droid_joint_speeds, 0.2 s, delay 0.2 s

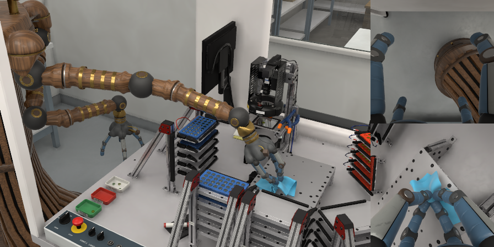R joints 10 86 102 32 83 43 2, 973 -722 938, 46 -40 -80, -55 58 -60, 6, tips 0 -14 179, 13 1 179, -4 12 179, -17 -2 180. L joints -101 57 113 117 -50 -88 66, 440 13 687, 0 0 -100, 0 -100 0, 195, tips 0 110 179, 110 0 179, 0 -110 179, -110 0 179. Torso joints 294. Camera 320 -1953 1950, 20 85 -49, 97 -23 -1

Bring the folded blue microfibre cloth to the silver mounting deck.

[0.00, 0.00, 0.00, 0.00, 0.00, 0.00, 0.00, 1.00, 0.000, 0.000, 0.000, 0.000, 0.000, 0.000, 0.000, 0.000, 0.000, 0.000, 0.000, 0.000, 0.00, 0.00, 0.00, 0.00, 0.00, 0.00, 0.00, 0.00, 0.000, 0.000, 0.000, 0.000, 0.000, 0.000, 0.000, 0.000, 0.000, 0.000, 0.000, 0.000, 0.000]
